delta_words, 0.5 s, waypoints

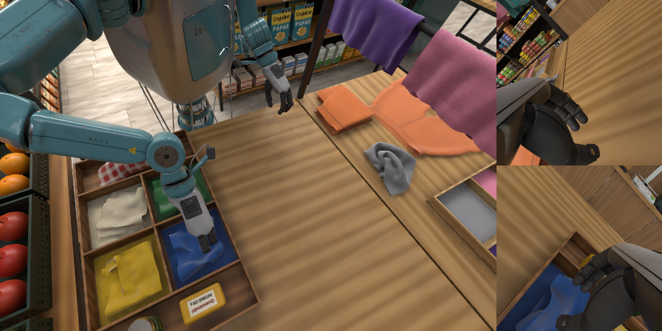R -83 541 157, 0 100 0, 43 0 -90, 45, tips 15 17 124, 21 77 125, 4 77 125. L 115 528 569, 7 100 -7, -70 9 71, 31, tips 15 -24 124, 21 -70 125, 4 -70 125. Base. Camera 1379, 3 85 53, 100 -4 0

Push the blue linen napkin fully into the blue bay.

R right 3 down 33 near 1 open 1t500500500i500500500m500500500 L right 0 close 1t500500500i500500500m500500500 B500500500
